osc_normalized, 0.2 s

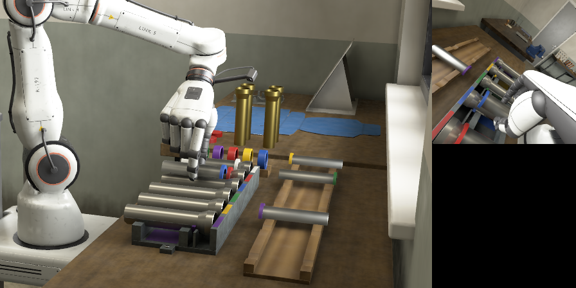R 386 46 77, 0 -2 -100, -1 -100 2, 21, tips 21 36 176, 22 94 178, 9 64 90, -14 60 80, -31 60 73. Camera 750 -1450 495, -20 95 -23, 97 22 5

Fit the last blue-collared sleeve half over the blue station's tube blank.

[0.001, 0.001, -0.008, 0.000, 0.000, 0.000, 0.91, 0.000, 0.000, 0.000, 0.000, 0.000, 0.000, 0.000, 0.000, 0.000, 0.000, 0.000, 0.000, 0.000, 0.000, 0.000]
